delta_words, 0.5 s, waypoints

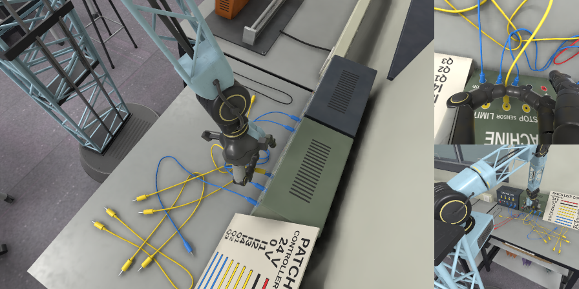R 113 597 239, 34 93 -15, 40 0 92, 0, tips 0 -12 159, 30 94 176, 0 6 161, -30 95 177. Camera 712, 2 89 46, 100 -3 0

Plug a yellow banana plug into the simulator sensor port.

R right 8 down 1 near 2t500515490i500501500m500477484
